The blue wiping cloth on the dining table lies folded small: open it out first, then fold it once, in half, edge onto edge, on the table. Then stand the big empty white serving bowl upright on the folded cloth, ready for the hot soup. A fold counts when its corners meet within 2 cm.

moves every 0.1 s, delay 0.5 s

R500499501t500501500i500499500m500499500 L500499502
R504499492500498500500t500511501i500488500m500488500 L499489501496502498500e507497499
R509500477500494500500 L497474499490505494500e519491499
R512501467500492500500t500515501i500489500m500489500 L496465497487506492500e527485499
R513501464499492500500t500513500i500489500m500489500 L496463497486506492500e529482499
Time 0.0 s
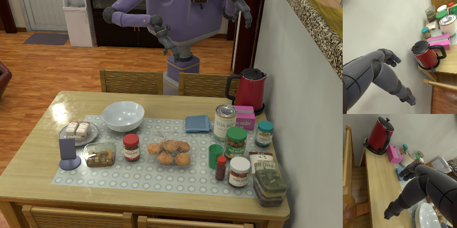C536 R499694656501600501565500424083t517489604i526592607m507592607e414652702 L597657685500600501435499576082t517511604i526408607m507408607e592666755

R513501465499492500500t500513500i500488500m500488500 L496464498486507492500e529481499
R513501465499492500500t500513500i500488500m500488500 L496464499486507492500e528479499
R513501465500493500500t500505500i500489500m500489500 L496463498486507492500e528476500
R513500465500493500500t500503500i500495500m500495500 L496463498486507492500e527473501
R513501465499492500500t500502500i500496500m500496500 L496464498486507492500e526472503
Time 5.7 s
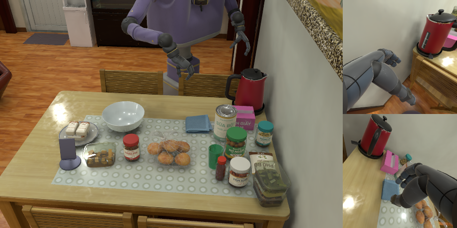C536 R517697608500600500588500452030t517517606i526563606m507563606e444657669 L604711711459584465416480550082t517511604i526408607m507408607e609689812

Re499510495 L500515502e496520499
R500497501e499511495 L500516501e496521498
Re499512495 L500518501e496522498
Re499512495 L500519501e496522498
Re500512495 L500519501e496523498
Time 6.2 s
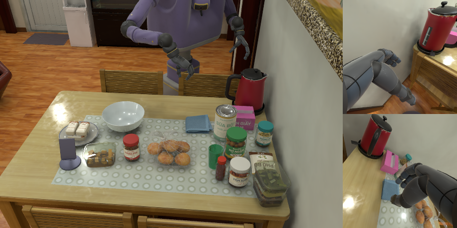C536 R517697608500600500588500452030t517517606i526563606m507563606e443661667 L604719711459584465416480549082t517511604i526408607m507408607e607699812

Re500513495 L500520502e496523498
Re500513495 L500520502e496523499
Re501513494 L500521501e496523499
Re501513494 L500522501e496523498
R500497501e501513494 L500522501e496523499
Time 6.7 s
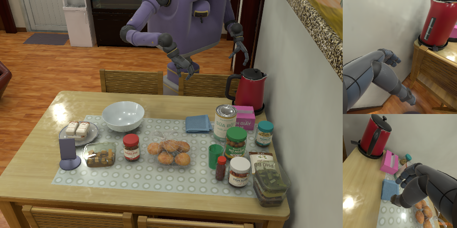C536 R517697608500600500588500452030t517517606i526563606m507563606e442666665 L604729711459584465416479550082t517511604i526408607m507408607e605708811

Re502513494 L500522501e496523499
Re502513494 L500521501e497523498
Re502514494 L500521501e497523498
Re502514494 L500519501e497522498
Re503514494 L500519502500499500500e497522498
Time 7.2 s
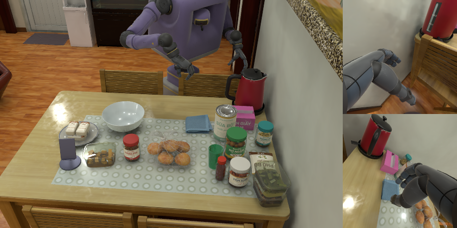C536 R517697608500600500588500452030t517517606i526563606m507563606e441674662 L604742711459584465416480550082t517511604i526408607m507408607e602723811

Re503514494 L501519502e497522498
Re504514493 L500518501e497522498
Re504514493 L500519501e497522498
Re504514493 L500520501e496522498
Re505515493 L500519501e496522498
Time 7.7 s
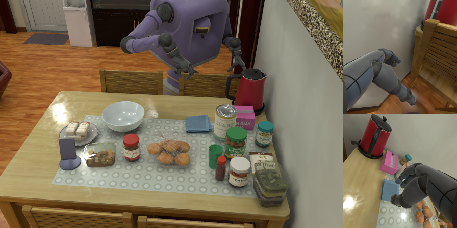C536 R517697608500600500588500452030t517517606i526563606m507563606e442681659 L604754711459584465415479549082t517511604i526408607m507408607e600736811

R500498501500501499500e506515492 L500518501e497522498
Re506515492 L500517501e497522497
R500499502500500500500e507516491 L500517501e497522497
Re508516491 L500515501e497522497
Re508514491 L500514501e497521497
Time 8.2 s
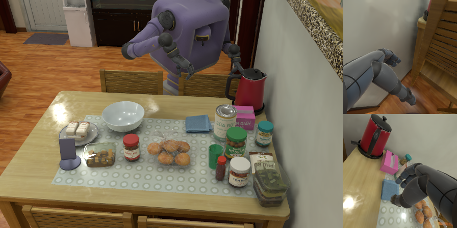C536 R517697608500600500588500453030t517517606i526563606m507563606e443686656 L604764711459584465415479549082t517511604i526408607m507408607e599746811

Re507512492 L500513501e496517497
Re507510493 L500512501e496514498
Re507509494 L500510502e496512498
Re506509494 L500509502e496511498
Re506508495 L500508501e496509498
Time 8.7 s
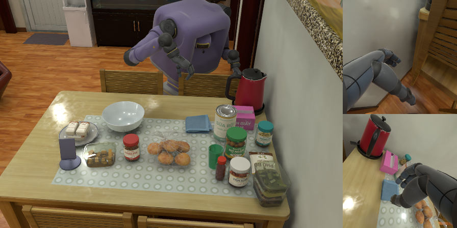C536 R517697608500600500588500452030t517517606i526563606m507563606e446696651 L604775711459584465415479549082t517511604i526408607m507408607e596760809

Re505506495 L500507501e496508498
L500505501e495506498
R500500501 L500503501e495505498
L500501501e496503498
Le497502498
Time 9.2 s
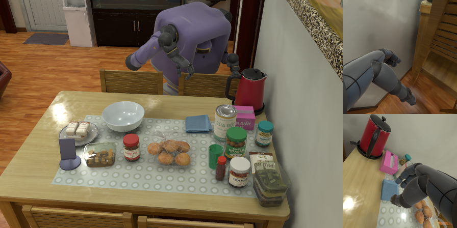C536 R516697608500600500588500452030t517517606i526563606m507563606e449700649 L604780711459584465415479549082t517511604i526408607m507408607e594766809

hold
hold
R510517491500496500500
R520536481500493500500
R524544476501492501500
